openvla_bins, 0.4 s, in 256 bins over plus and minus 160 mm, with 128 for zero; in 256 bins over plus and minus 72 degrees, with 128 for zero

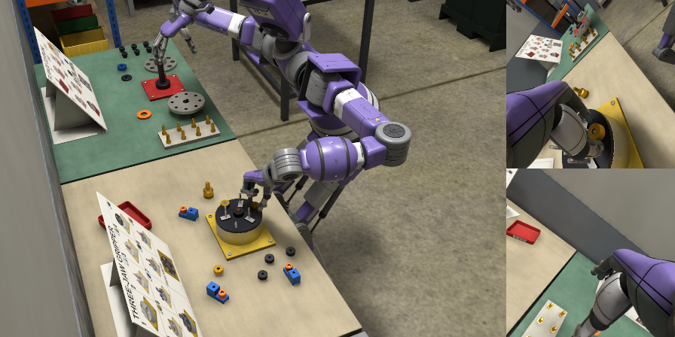R -246 -367 1834, 2 77 64, -90 29 -32, 96, tips 15 -12 123, 21 106 124, 4 106 125, -13 107 122. L 6 97 1630, -18 84 51, 57 51 -65, 20, tips 15 -23 124, 15 -71 125, 6 -44 74, -10 -40 66. Base. Camera 1211, -2 -77 -64

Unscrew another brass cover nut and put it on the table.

128 128 128 128 128 128 255 128 128 128 128 128 128 128 128 128 128 128 128 128 130 129 130 190 180 51 128 128 128 128 128 128 128 128 128 128 128 128 128 128 128
